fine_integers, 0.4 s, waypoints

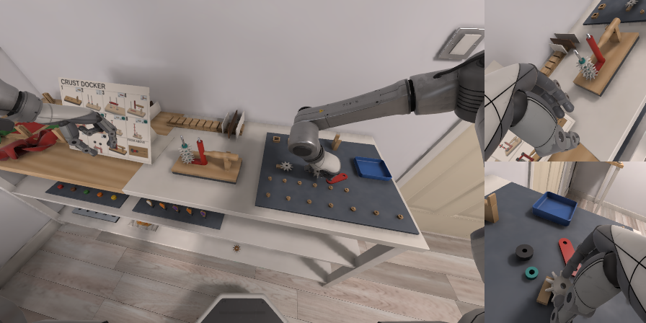R 563 -288 37, 30 -6 -95, -24 -97 -2, 17, tips 15 23 124, 18 66 127, 7 47 80, -11 44 71. L 511 407 204, 0 0 -100, -78 62 0, 30, tips 15 -28 135, 26 -74 136, 7 -74 135, -11 -44 71. Base. Head 0 46. Camera 136 2 533, 70 0 -72, 0 -100 0
56311,-28772,3707,30611,-3747,4815,1691,1509,2347,12367,1787,6602,12689,711,4716,7956,-1075,4368,7130,51078,40661,20352,13627,-28303,54,2987,1473,-2756,13468,2554,-7371,13585,665,-7354,13536,-1094,-4375,7103,0,0,0,24,7970

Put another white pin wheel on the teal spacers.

56314,-28523,4415,30612,-3745,4816,191,1710,3907,11976,2085,5153,11951,716,4726,7433,-1075,4373,6657,51083,40656,20356,13628,-28303,54,2979,1492,-2757,13470,2552,-7372,13584,663,-7355,13533,-1093,-4381,7103,8,17,2,35,7967
